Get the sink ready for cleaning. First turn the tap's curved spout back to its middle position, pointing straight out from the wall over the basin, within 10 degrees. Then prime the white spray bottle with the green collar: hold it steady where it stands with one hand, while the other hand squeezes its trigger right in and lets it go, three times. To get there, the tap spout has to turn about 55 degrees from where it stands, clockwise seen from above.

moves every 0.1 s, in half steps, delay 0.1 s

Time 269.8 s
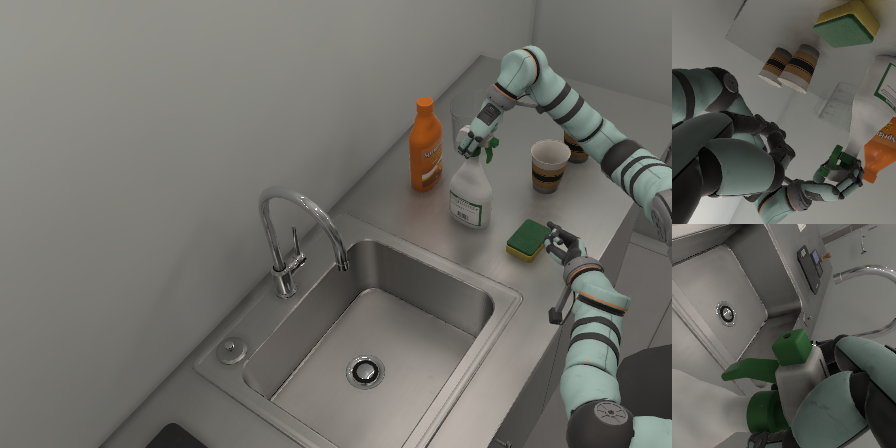C546 R547737522476594524430500429030t512514604i517560605m503554606e622738502 L567731453434488574432469434000t528434579i524408602m505467554e560704339

Rt501510499i500493499m500499499
Rt501509499i500494499m500496499
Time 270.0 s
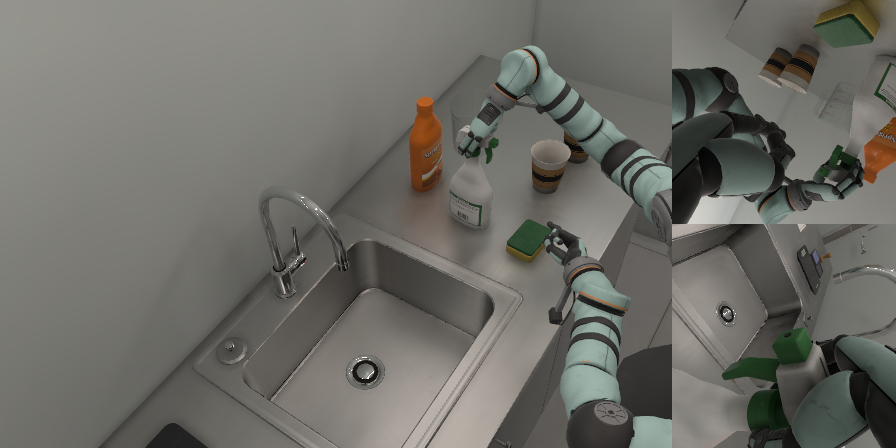C546 R547737522476594524430500429027t513517604i518558605m503556605e622738502 L567731453434488574432469434000t528434579i524408602m505467554e560704339

Rt501511498i500492498m501495498
R504492498t501512498i500491498
R504488498t501513498i500490498m501494498
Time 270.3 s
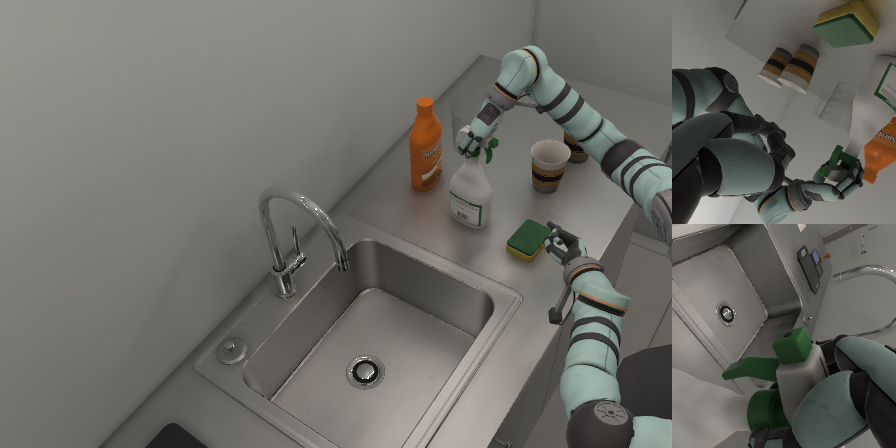C546 R547737522476594524430500429027t513517604i518557605m504555605e623738502 L567731453434488574432469434000t528434579i524408602m505467554e560704339

R503484497t501514497m500493498
R501480493t500516496i499489497
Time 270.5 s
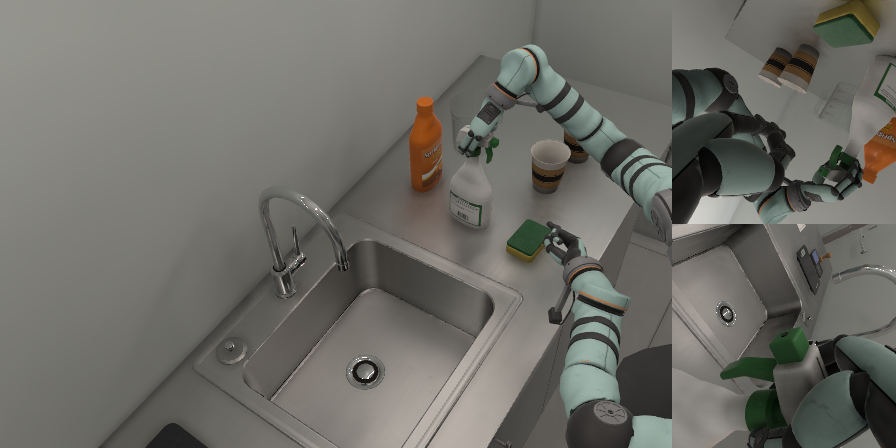C546 R547736522476594524430500429027t513517605i518557605m504555605e623738502 L567731454434488574432469434000t528434579i524408602m505467554e560704339

R500478484t500519495i499488496
R501480474i499487496m500493497
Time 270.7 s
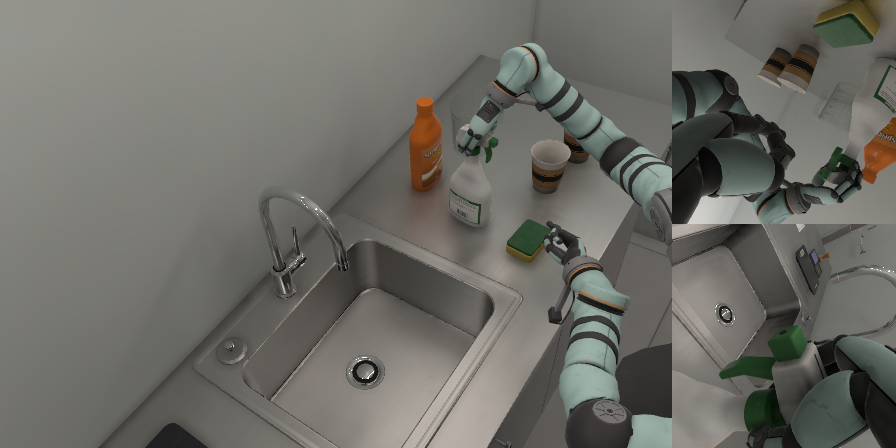C546 R547735521476594524430500429026t514517604i518557606m503554606e622737503 L567731454434488574432469434000t528434579i524408602m505467554e560703339

R500480463t500519495
R497484455
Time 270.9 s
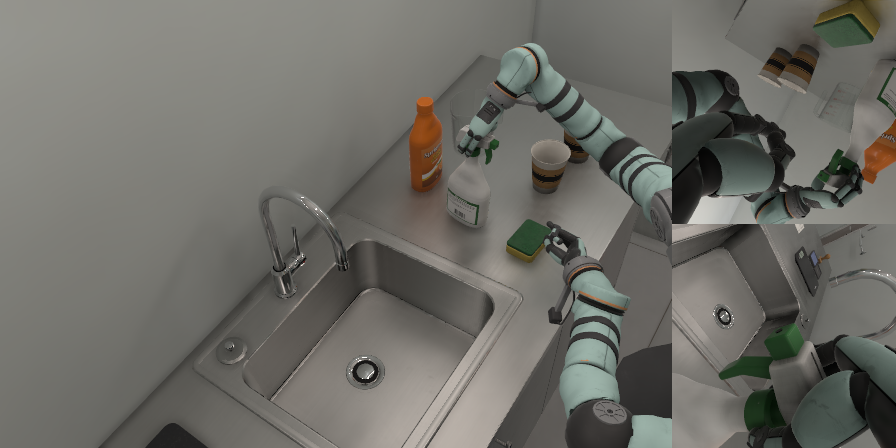C546 R546734517476594524430500429026t514517604i518557605m503554605e622737502 L567731453434488574432469434000t528434579i524408602m505467554e560703339

R499490446
R502492439
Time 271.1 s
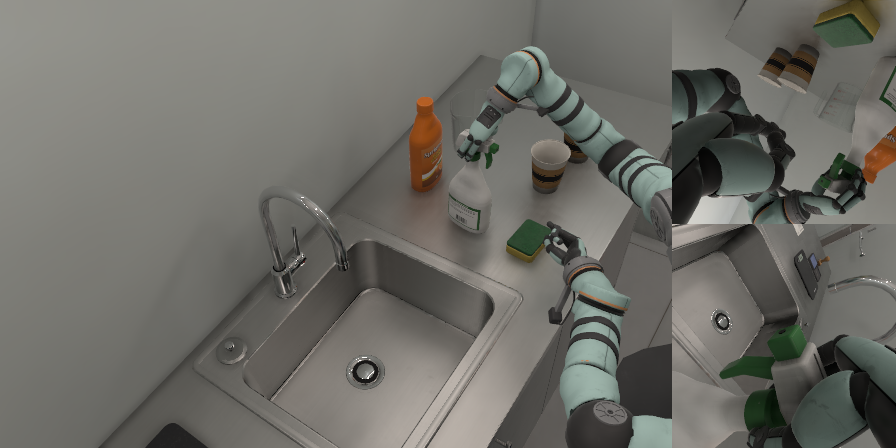C546 R546733512476594524430500429026t514517604i518557605m503554605e621739502 L567731453434488574432469434000t528434579i524408602m505467554e560703339

R508492433
R513492430
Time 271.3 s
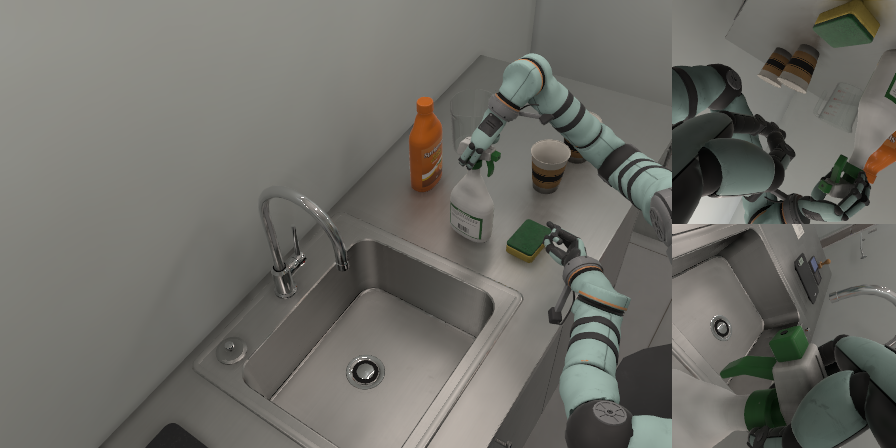C546 R546733505476594525430501429026t514517604i518557605m503554605e621741501 L567731453434488574432469434000t528434579i524408602m505467554e560704339

R520492430e500526487
R526492433
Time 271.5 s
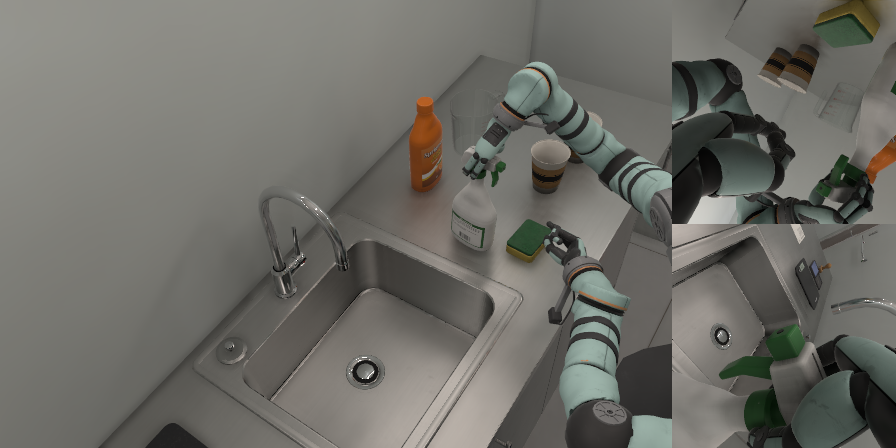C546 R548733497476594525430500429026t514517604i518557605m503554605e621744499 L567731453434488574432469434000t528434579i524408602m505467554e560703339

R532490438
R534492445
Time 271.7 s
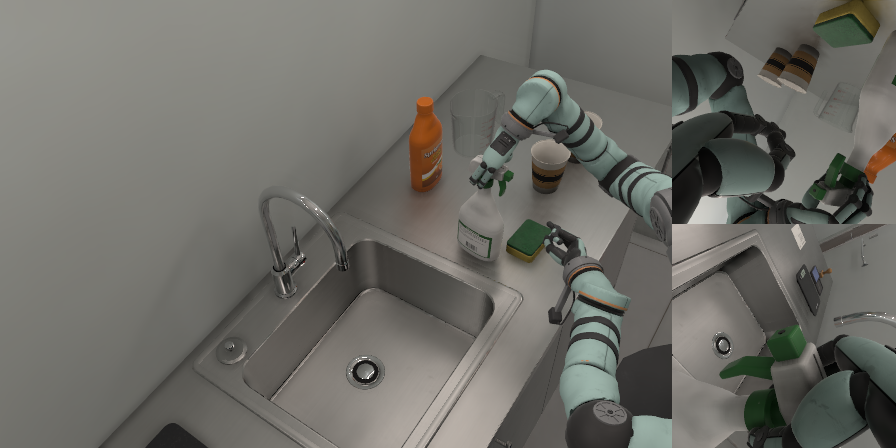C546 R551733490476594525430500429026t514517604i518557605m503554605e622746498 L567731453434488574432469434000t528434579i524408602m505467554e560703339

R535494453
R533492462
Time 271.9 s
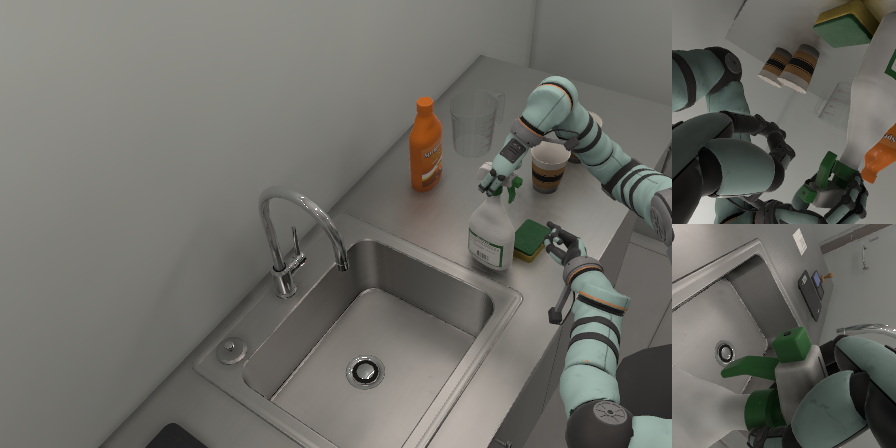C546 R554733485476594525430500429026t514517604i518557605m503554605e624747497 L567731453434488574432469434000t528434579i524408602m505467554e560704339

R526492472
R520494480
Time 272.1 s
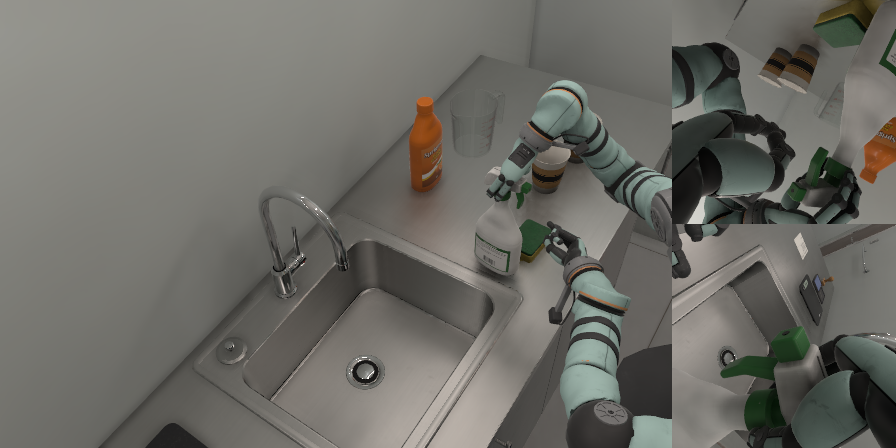C546 R557733482476594524430500429026t514517604i518557605m503554605e625748496 L567731453434488574432469434000t528434579i524408602m505467554e560704339

R513498488t499519495
R507502492
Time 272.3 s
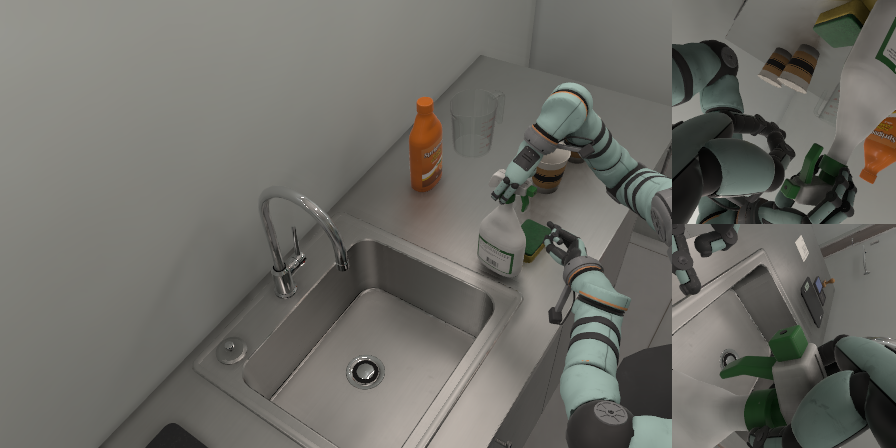C546 R558734481476594524430500429026t514517604i518557605m503554605e625749496 L567731453434488574432469434000t528434579i524408602m505467554e560704339

R504504495
R505504497
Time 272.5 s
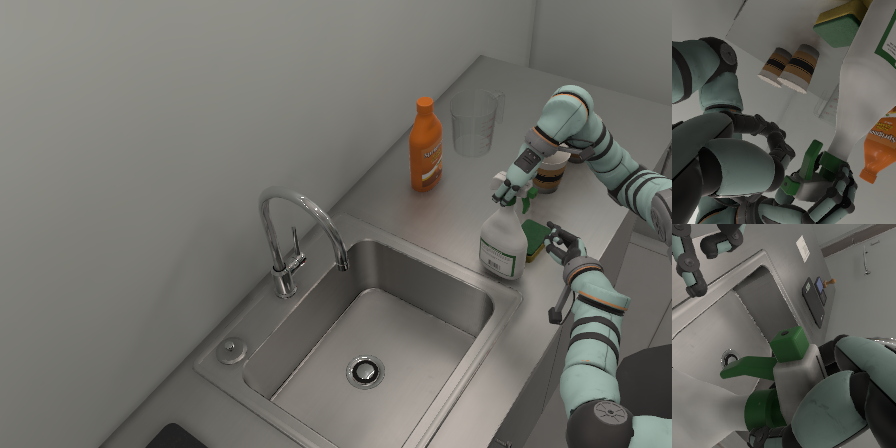C546 R558735481476594524430500429026t513517604i518557605m503554605e627750495 L567731453434488574432469434000t528434579i524408602m505467554e560704339

R505502497
R504500498
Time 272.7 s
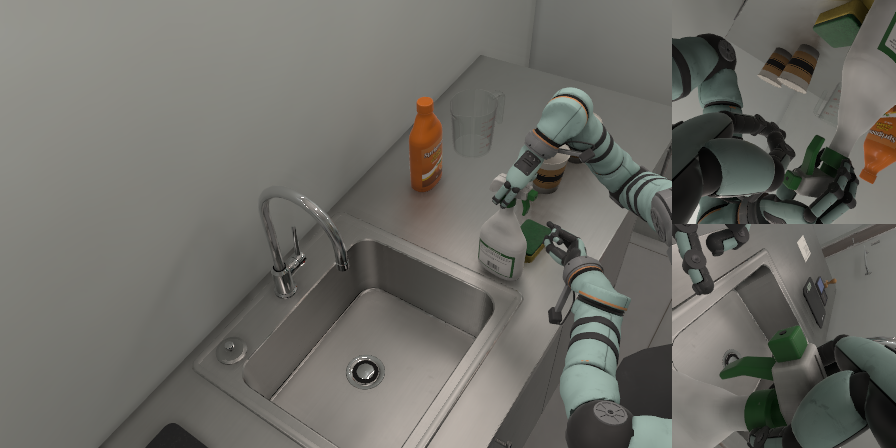C546 R558736481476594524430500429026t513517604i518557605m503554605e627751495 L567731453434488574432469434000t528434579i524408602m505467554e560704339

R506498500
R506496500
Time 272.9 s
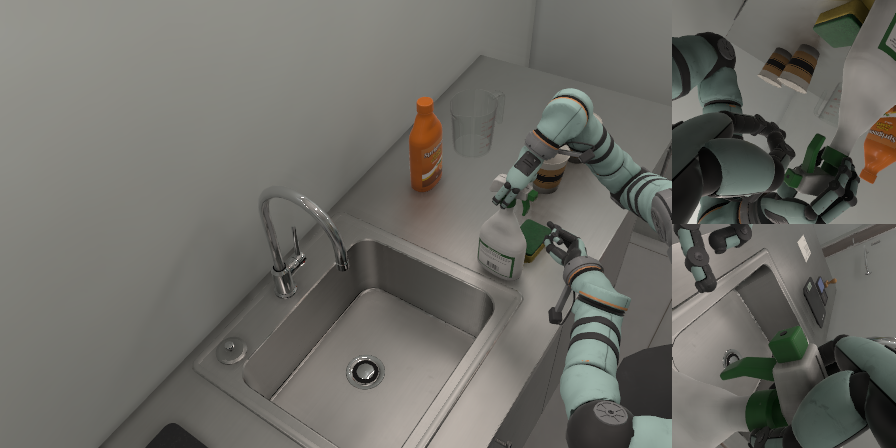C546 R559737481476594524430500429026t513517604i518557605m503554605e627751495 L567731453434488574432469434000t528434579i524408602m505467554e560703339

R506496500
hold
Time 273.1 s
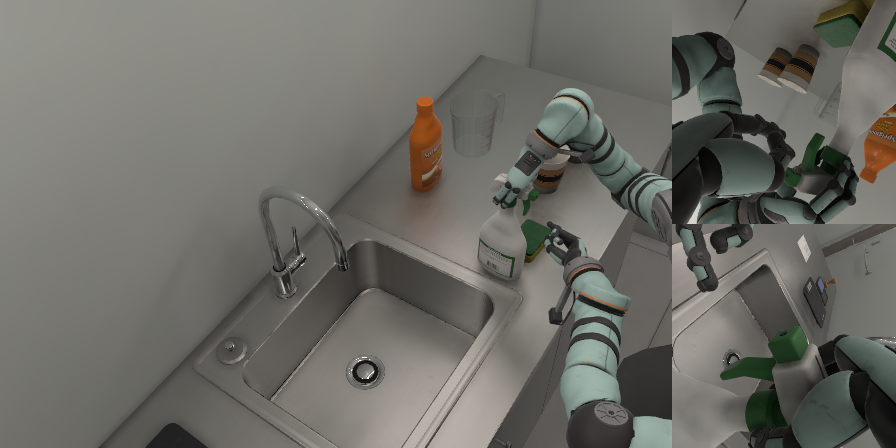C546 R559736481476594524430500429026t513517604i518557605m503554605e628751494 L567731453434488574432469434000t528434579i524408602m505467554e560704339

hold
hold
Rt501528491i499481493m501491497 L496500517
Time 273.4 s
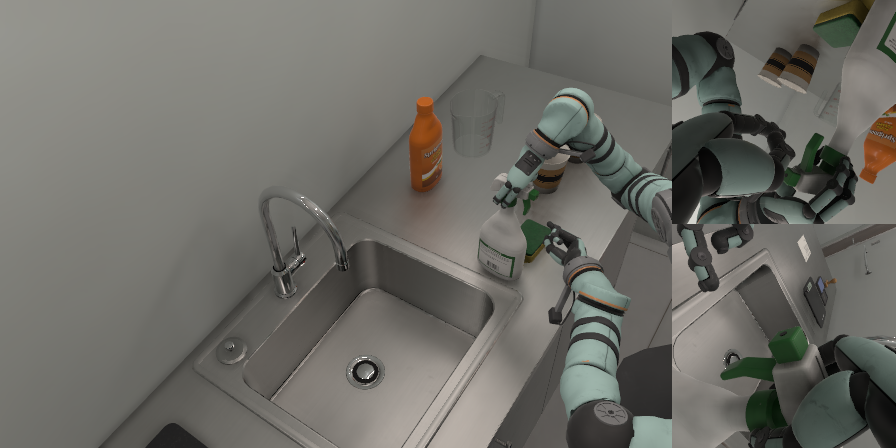C546 R559737481476594524430500429026t513517604i518557605m503554605e628751494 L567731453434488574432469434000t528434579i524408602m505467554e560704339

Rt502534486i499477490m501489495 L487502536
Rt503536485i499475490m501487495 L479502543
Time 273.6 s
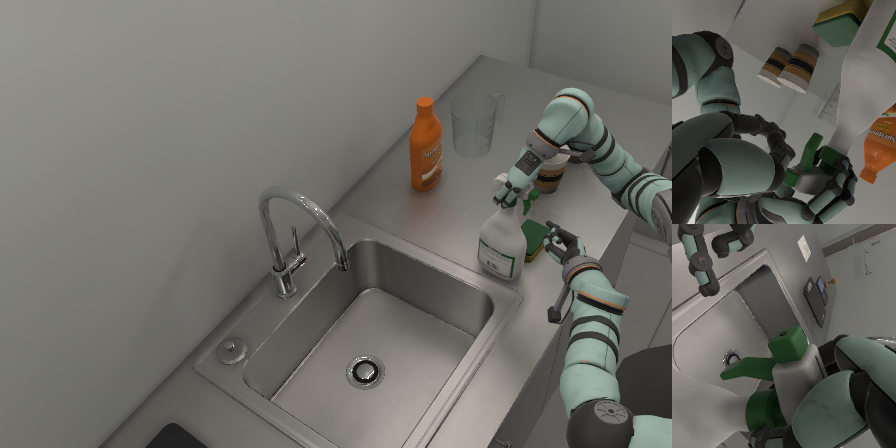C546 R559736481476594524430500429025t512518604i518556605m503554605e628751494 L566731456434488574432469434000t528434579i524408602m505467554e562705343

L475502539
L479500527
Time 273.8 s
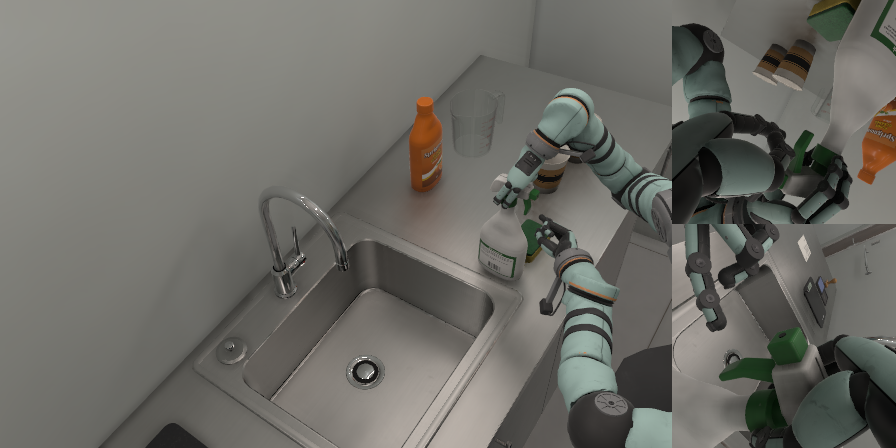C546 R559737481476594524430500429025t512518604i516556605m504554605e628751494 L563732461434488574432469434000t528434579i524408602m505467554e563707346

R504494495 L486496517
R505494494 L488496511
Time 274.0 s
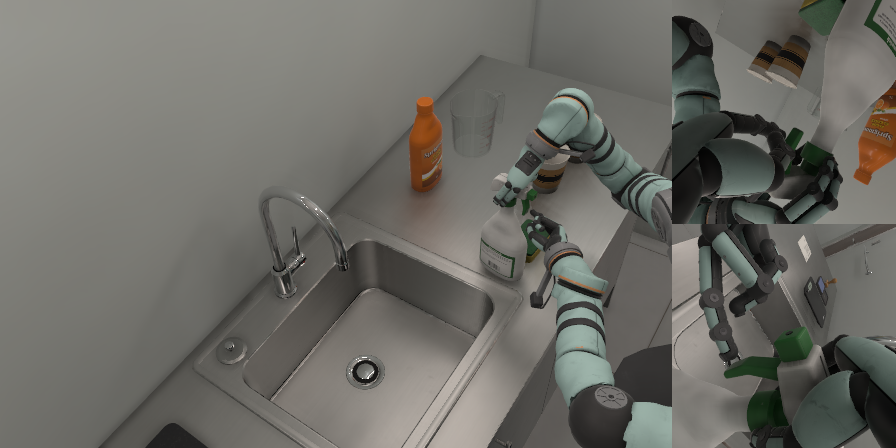C546 R559737482476594524430500429025t512518604i513557605m503554606e628751494 L561732464434488574432469434000t528434579i524408602m505467554e564708347

R507494492 L487496512
R507494492 L488496514
